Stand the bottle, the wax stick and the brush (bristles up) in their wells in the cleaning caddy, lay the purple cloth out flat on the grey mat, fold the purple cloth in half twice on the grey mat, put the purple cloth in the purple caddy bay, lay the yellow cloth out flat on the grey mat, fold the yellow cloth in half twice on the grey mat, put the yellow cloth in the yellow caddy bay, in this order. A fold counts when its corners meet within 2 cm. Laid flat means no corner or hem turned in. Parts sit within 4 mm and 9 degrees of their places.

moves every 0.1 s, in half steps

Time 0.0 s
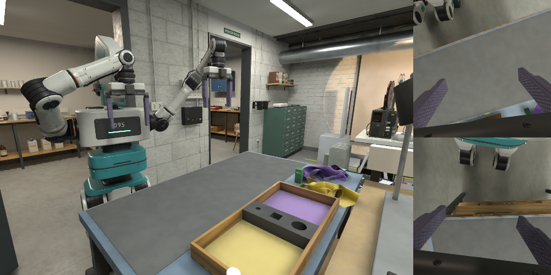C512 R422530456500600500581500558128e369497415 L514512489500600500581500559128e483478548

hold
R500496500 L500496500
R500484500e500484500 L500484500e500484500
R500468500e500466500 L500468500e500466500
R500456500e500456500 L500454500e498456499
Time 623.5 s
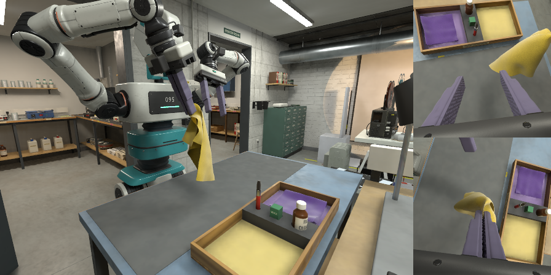C512 R490511395532590530577493437002e396460387 L510514431513588453426477437064e545459526

R494490495481492510500 L517506527503488528500
R494494498481494510500e516472521 L515512520504488527500e522526530
R494496498482494509500 L511520512504488527500
R494496498484494507500 L508524506503488528500
R497498497484494507500e514492509 L510528503504488529500
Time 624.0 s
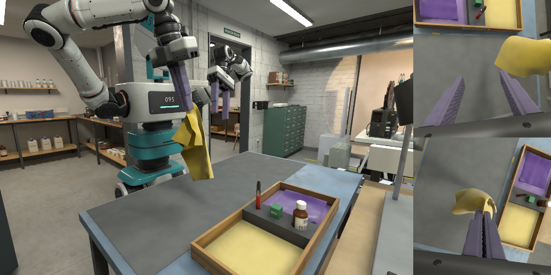C512 R488509393521597513583490444002e400454392 L514518437492590456444460428064e552468534

R498498499485494509500 L509528502504488527500
R497496497485494509500e516494505 L509528502504488527500
R495496496484494507500 L509528505503488528500
R497498497484494507500 L510528503503488528500
R498496499482494509500 L509528502503488528500
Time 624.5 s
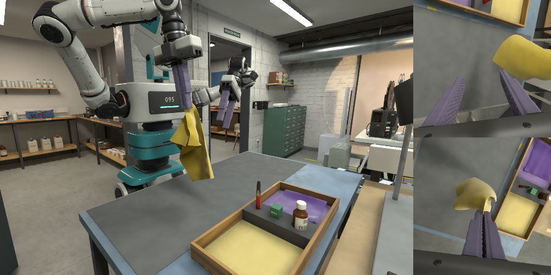C512 R487508393514599501586488450002e404452395 L516526438475587458463451421064e557478538

R497496497484494510500 L509526502503488528500
R496496499485494509500 L509524502504488527500e509528518
R497496497484494507500 L507524501504488527500
R497496497484494507500 L507526501503488528500
R498496496484494507500 L509526502503488528500
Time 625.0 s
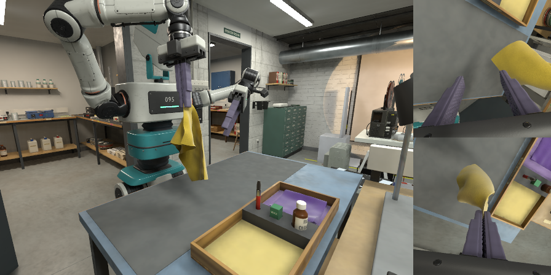C512 R486507392505599484590488458002e408448399 L519534438456578456489447416064e560488542

R497496497485494509500 L510524503501488527500
R497496497485494509500 L510524500501488527500
R498496499484494507500 L507524498504490527500
R497496497484496507500 L504524495504490527500
R497498497487496507500 L499522492503488528500
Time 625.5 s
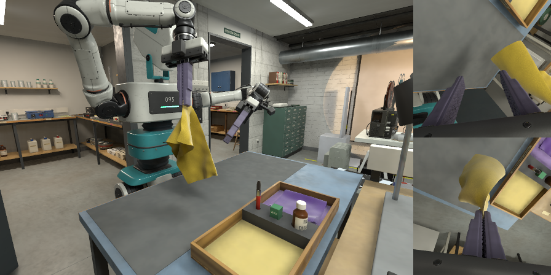C512 R486506391499595470593489464002e412445404 L521540438441566453512449415064e561497545

R500498497487494507500 L496520489503488528500e502524504
R498500499487494507500e511488522 L494520485503488528500
R497500497487494507500 L493522484503488528500
R497498497487494507500 L493522484504488527500
R498498499487496507500e506496508 L493520484504488527500e500546497
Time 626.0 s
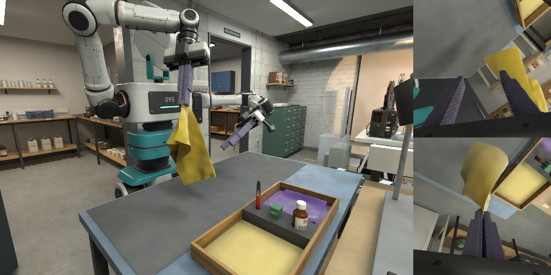C512 R485506391495590457595492471002e414442408 L520546434431550447535458416064e562505545

R498500499485496506500e512492517 L494518482503488528500
R498500499485496509500 L495520483501488527500e496554502
R498498499485494509500 L495518483501488527500
R498500499487494507500 L497520485503486528500e492554501
R497500497487496507500 L495520483503488528500e490558502
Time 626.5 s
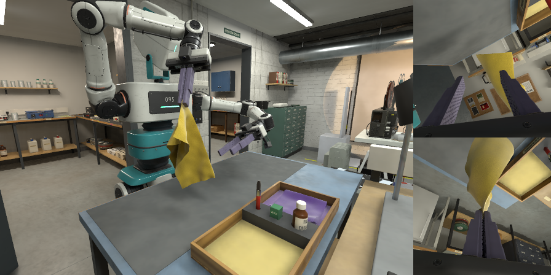C512 R485506390491583445597495476002e418440413 L518552429427532440554473420064e560520544

R497498497487496507500 L495520483503488528500e487556500
R498496499487494507500 L495518483503488528500e486554501
R498496499487494507500 L497520485504488527500e483552502
R498498499487496507500 L497520485504488527500
R500500500488496506500 L497516485503488525500e480550502
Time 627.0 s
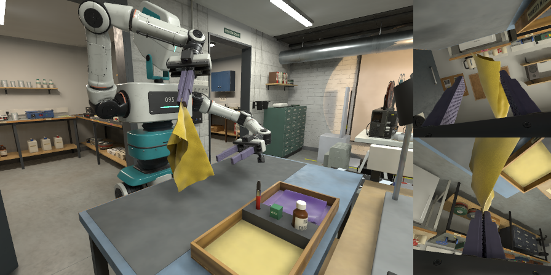C512 R484505390488574434598498481002e420439417 L517557425428515433567492426064e557534544

R500500500489496504500e510502500 L497514487501490521500
R498498499492496504500 L499510492501494514500e483534502
Re506506489 L499504494501496508500
R500500500499500502500
L498500499
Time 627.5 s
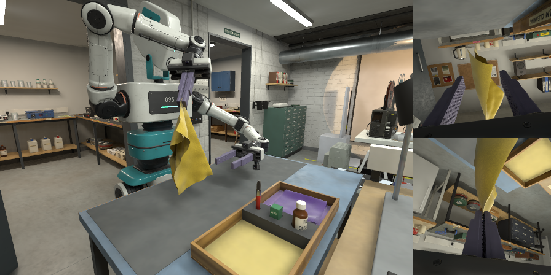C512 R484505390488570429599500484002e422440416 L517560423430507429572501430064e553542545

hold
hold
hold
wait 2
L500500500500500500495
R500500500500498500500 Le496508499
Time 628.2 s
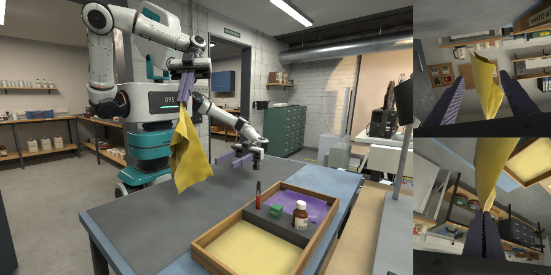C512 R484505390488570429599500483002e422440416 L517560423430507429572501430064e553542545

R500500500500496500500 L500500497
R500500500500494500500 L497500497503502500495e497508495
R501500498500492500500
R503500497500490500500 L497500497503504500495
R504498498500488500500 L495498496503504500500e499504489
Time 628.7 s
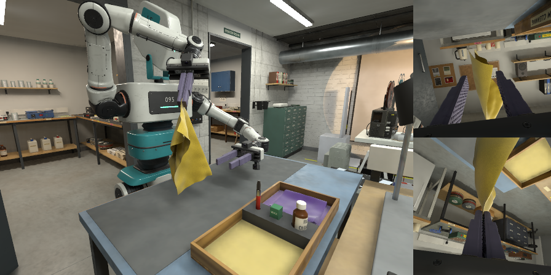C512 R484505389492570429599500490002e420440415 L516560422429509430570502429050e552544543

R507498498500484500500 L495496496504504498496
R506500499500482500500 L494498498504506498500e499506489
R504500498500482500500 L493498497506506499500
R505500497500482500500 L493498497506506499500e497504487
R505500497500484500500e481506479 L494498495504506498500
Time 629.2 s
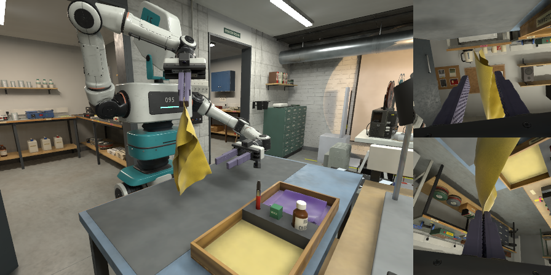C512 R486504389504570428600500506002e414440412 L514559421426512434566504425046e552545540

R504502498500484500500 L494500495503504500500
R505502497500482500500e481514472 L494498495504504501500
R506500499500482500500 L491496495506506499500
R504500498500482500500e481514476 L492498494504506498500
R505498497500482500500 L494498492504506498500
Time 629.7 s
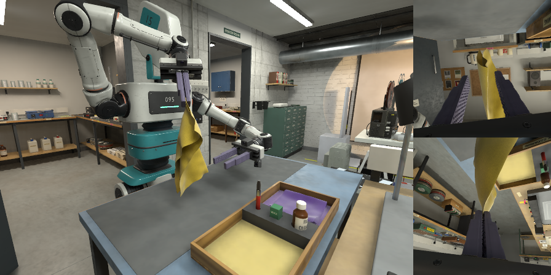C512 R487505388516569430597500523002e409443405 L512558420422515439563507422046e553544535

R504500498500484500500 L492500491504506498500
R504500498500484500500 L489498491504506498500
R506500499500482500500 L489498491506504499500
R507500498500482500500 L489498488506504499500
R504502498500482500500 L489498488504506498500
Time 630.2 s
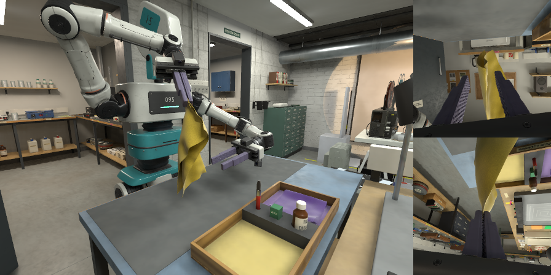C512 R489505387527569433592500539002e403446401 L510558417420519444559510420046e553542530

R504500498500482500500 L489498491504506498500
R504500498500484500500 L489498491506506499500
R504500498501484498500 L489498491506504499500
R505500497500484500500 L490498490503504500500
R504498498500486500500 L490496490503504500500
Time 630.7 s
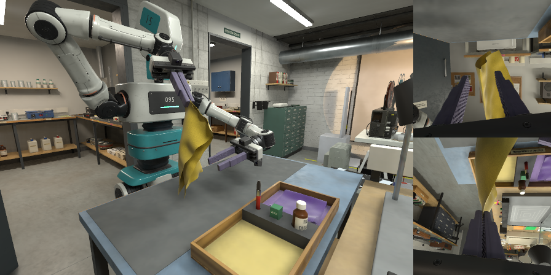C512 R490505387538569439585500553002e397450396 L507557414417522449555513417046e553541524

R503500500500488500500 L492498494503504500500
R503500500500490500500 L495498496
R503500500500494500500 L497500497501502498500
L497500497
R500502500500498500500
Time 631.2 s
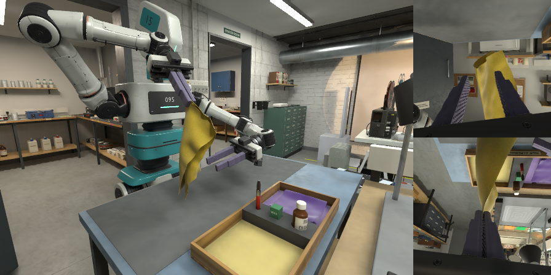C512 R491505387542569442581500559002e394452394 L505557413416523451553514416046e553540521

hold
hold
hold
L496500499
L490502500
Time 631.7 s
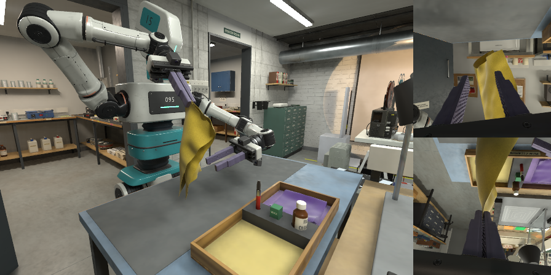C512 R491505387543569442580500560002e394453394 L504557413416523451553514416046e553540521

L481506498
L475508495
L472508493
L472508490
L473508489
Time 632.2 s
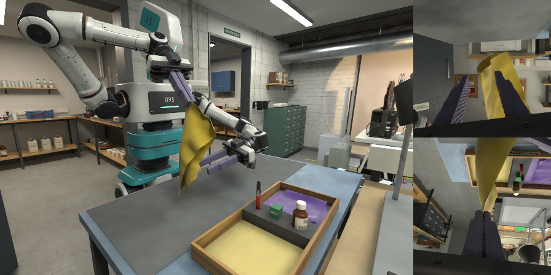C512 R490505387543570442580500560002e394453394 L497559411416523451552514416046e551542520

L474508487
L476506485
L477506487
L485506490
L489504494
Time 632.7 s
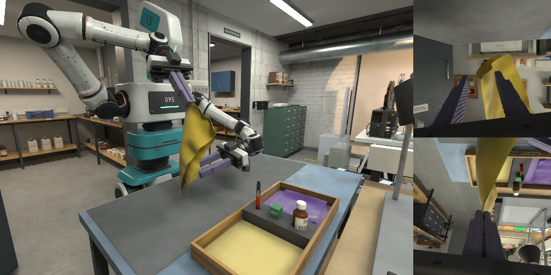C512 R490505387543569442580500560002e394453394 L492561408416523451553514416046e549544516

hold
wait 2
L500500500500500500495
hold
hold
L500500500500500500495
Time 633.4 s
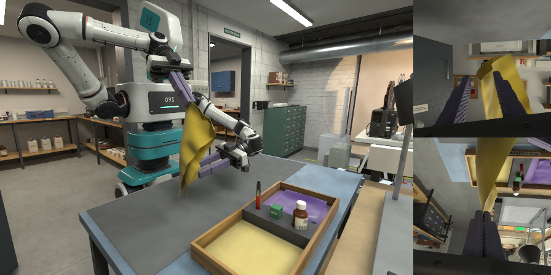C512 R490505387543569442580500560002e394453394 L491561408416523451553514416037e549544516

hold
L500500500500500500495
hold
L500500500500500500495
hold
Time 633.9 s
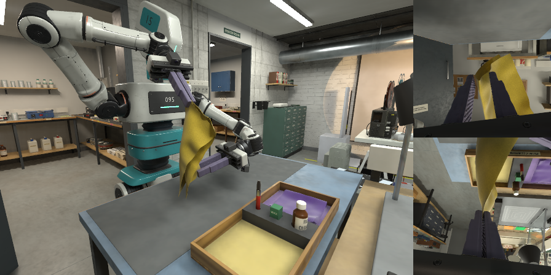C512 R490505387543569442580500560002e394453394 L491561408416523451553514416027e549544516

L500500500500500500495
hold
L500500500500500500495
hold
L500500500500500500495
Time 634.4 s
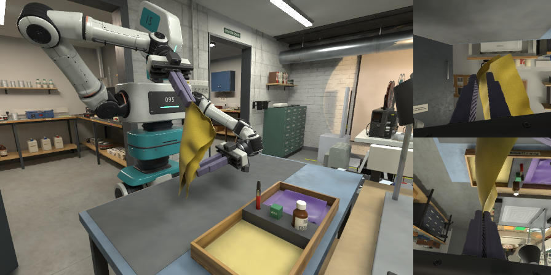C512 R490505387543569442580500560002e394453394 L491561408416523451553514416017e549544516

hold
L500500500500500500497
hold
L500500500500500500497
hold
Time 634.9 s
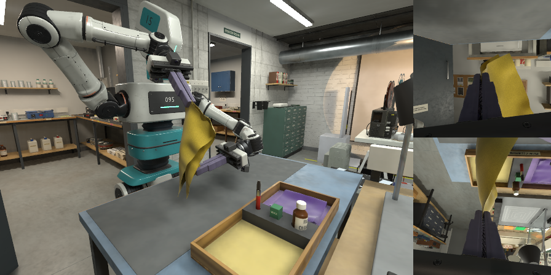C512 R490505387543569442580500560002e394453394 L491561408416523451553514416002e549544516

hold
hold
L500500500500500500497
hold
hold
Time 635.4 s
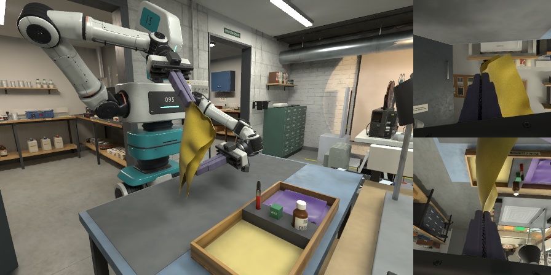C512 R490505387543569442580500560002e394453394 L491561408416523451553514416002e549544516

L500500500500500500505
hold
R499500502502502501500 L502500504501500498500
R496502502503504500500 L504500508503500497500
R495506503506508499500 L507500513504500495500
R492512506508512499500 L509502520506498492500
R491516511513516500500 L513502526509498486500e522468523
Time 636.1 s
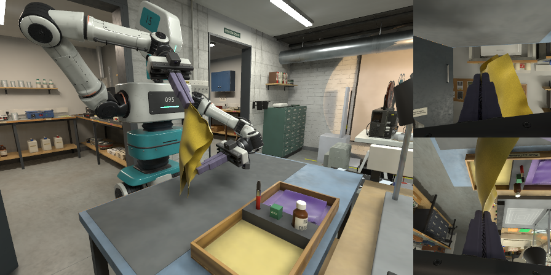C512 R489506387540571443583498556002e395452394 L492561410417527451553515417002e551542519

R490518512516518500500 L515502533510498485500
R488518511516518500500e508492506 L515502535510498485500
R488520511514520499500 L515500535510500485500
R487520513515520497500 L513498534511500483500
R488522511517520498500 L513498534513498484500
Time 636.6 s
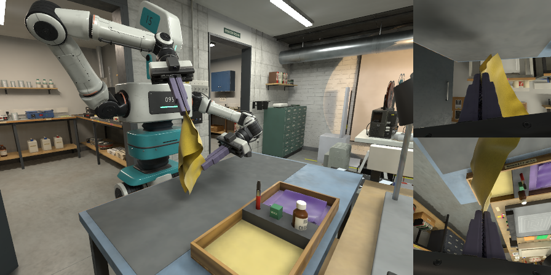C512 R486512391530579447592490538002e397451396 L497561420424545453557514419002e557532526

R488522511516520500500 L515498533511498486500
R487522513516520500500 L518500532510500485500
R489524514516520500500 L516500534511500483500e512462517
R489524514516520500500 L515498533511498483500
R489524517517520498500 L513496531511498483500
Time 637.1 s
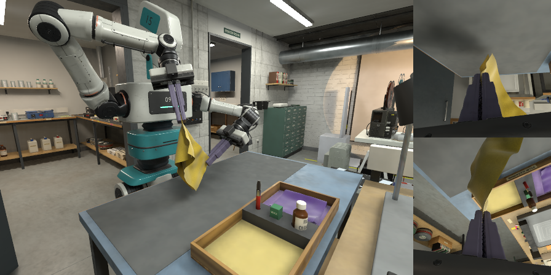C512 R483518394521587455597485517002e400451395 L501561429433560457561513422002e560523532

R489524517517520498500 L515496533511500486500
R489524517516518500500 L513496531511500486500
R489526517516518500500 L514496530511498483500
R489526517516520500500 L513496529511498483500
R489526517516520500500 L513496529510498485500
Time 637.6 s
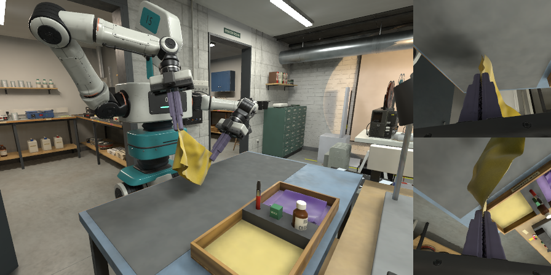C512 R480525399514593465599483496002e402453393 L505560438443574463564511424002e562515535

R492526516515520497500e501502498 L513496529510498485500
R493526518515520497500 L513496529513500484500
R490526518516520500500 L513494529513500484500e501468498
R490528518516520500500 L511492527510498485500
R492528519517520498500 L513494529510498485500
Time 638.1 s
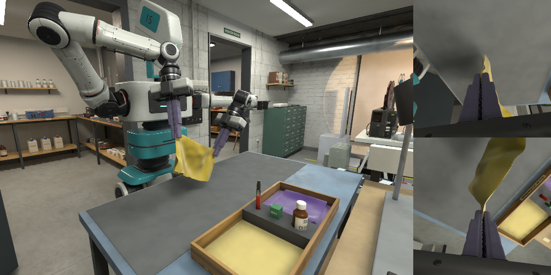C512 R477532404510597477595484474002e403454391 L509558446456585470567509426002e562507537

R492528519517520498500 L512496530511498483500
R492528519517518498500 L511494527511498483500
R492528519514518499500 L510494526511498483500
R494528521514520499500 L510492526511500486500
R494528523516520500500 L511490524511498486500
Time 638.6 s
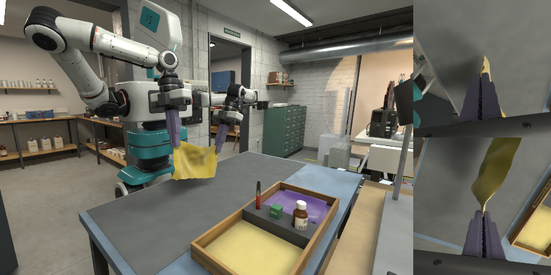C512 R475540410508599490588488455002e402458388 L512556453470593479569506428002e562502536

R494528523517520498500 L509492523511498483500
R494530523517520498500 L508492522511500483500
R494530523517520498500 L508490522510498485500
R495528522516520500500 L508490522510498485500
R495526522514518499500e494512498 L506492521511498486500e494472485
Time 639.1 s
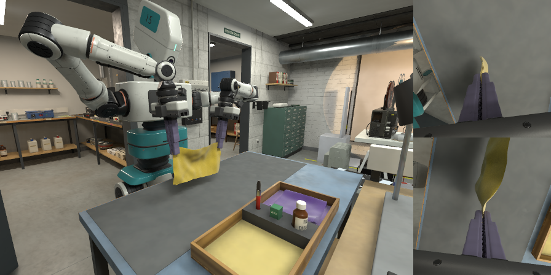C512 R474548416508600504578496437002e401462385 L514554460485598487571502430002e561496533

R495524519511514499500 L507492516510498488500
R496516515508510499500 L507492513508500491500
R500510510506508499500 L502494510504500495500
R500506503503504500500
R500502500 L502500501501500498500
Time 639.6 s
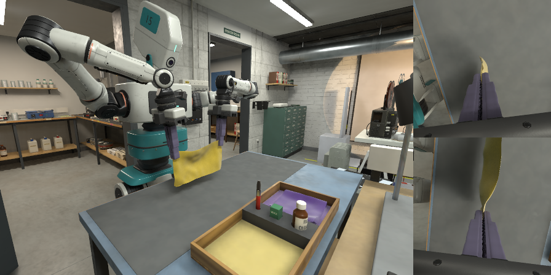C512 R473553420510599510572500430002e400464385 L515552463492599493572501431002e561492531

L500500500
hold
hold
hold
hold
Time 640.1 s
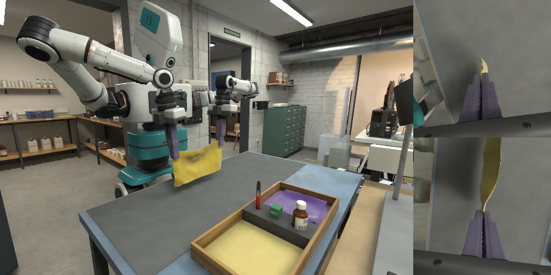C512 R473553420510599510572500430002e400464385 L515552463492600494572501431002e560491530

hold
hold
hold
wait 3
R500504500 L503504500
R500510500 L503510500
